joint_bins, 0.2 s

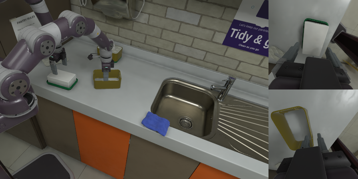R joints -10 57 14 65 0 44 48, 562 -102 110, 0 0 -100, -62 -78 0, 29. L joints -8 31 28 105 0 16 -56, 401 139 116, 0 0 -100, -90 -44 0, 94. Torso joints 880. Base. Camera -36 -782 833, 60 45 -67, 67 -73 11

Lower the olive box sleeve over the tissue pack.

129 139 125 118 131 127 124 80 128 128 128 128 128 128 128 255 128 128 128 128
